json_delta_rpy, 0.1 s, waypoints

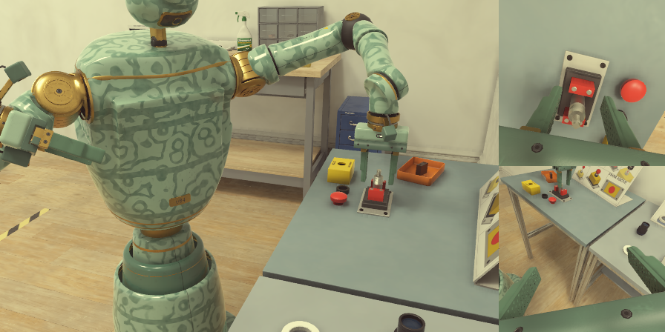R 452 -267 1099, 24 85 -47, 94 -7 35, 110. L 500 344 928, 1 0 -100, -80 -60 0, 50. Base. Camera 1137 -410 1345, -78 50 -38, 54 84 -2

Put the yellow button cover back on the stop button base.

{"right": {"position": {"x": -0.6, "y": 0.2, "z": 0.3}}, "left": {"position": {"x": -31.9, "y": 13.5, "z": 37.6}, "rotation": {"roll": -3.8, "pitch": -2.6, "yaw": 0.1}, "grip": 0.56}}
